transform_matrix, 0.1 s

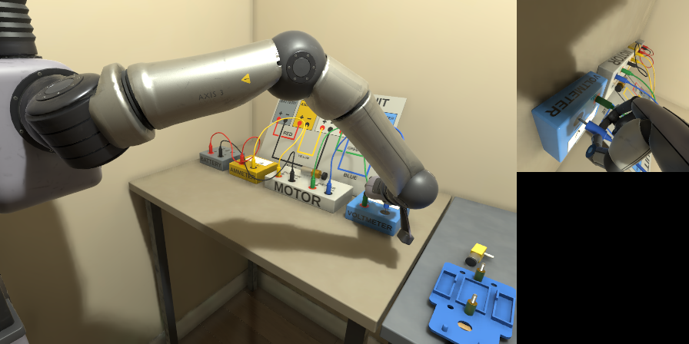R 591 -414 72, 85 -12 -52, 10 99 -6, 3, tips 15 27 91, 16 47 91, 6 38 53, -8 36 47. Base. Camera -87 -581 404, 71 58 -39, 64 -77 1
matrix: -0.521 0.101 0.847 0.591 -0.001 0.993 -0.119 -0.414 -0.853 -0.063 -0.517 0.072; gripper: 0.003; thumb: 0.015 0.027 0.091; index: 0.016 0.047 0.091; middle: 0.006 0.038 0.053; ring: -0.008 0.036 0.047
base: 0.000 0.000 0.000

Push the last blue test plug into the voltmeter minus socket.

matrix: -0.526 0.100 0.845 0.590 -0.002 0.993 -0.120 -0.415 -0.851 -0.065 -0.522 0.066; gripper: 0.000; thumb: 0.016 0.033 0.088; index: 0.017 0.041 0.088; ring: -0.008 0.037 0.047
